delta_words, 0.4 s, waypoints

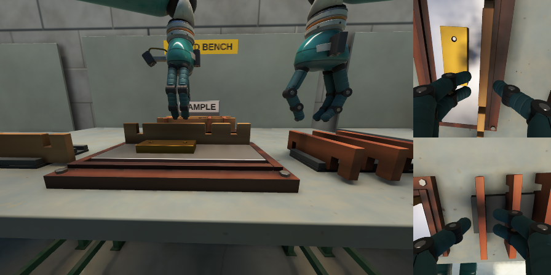R 223 9 298, 0 100 1, 100 0 -3, 29, tips 0 -24 145, 12 22 147, -12 22 146. L -56 7 327, 0 100 -7, 3 7 100, 29, tips 0 23 145, 12 -22 147, -12 -22 147. Base. Camera 111, 0 20 98, 100 0 0

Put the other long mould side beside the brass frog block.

R right 0 open 1t500500500i500500499m500500500 L left 85 up 13 near 13 tipaway 1 open 3t500502500i500499500m500499500 B500500500
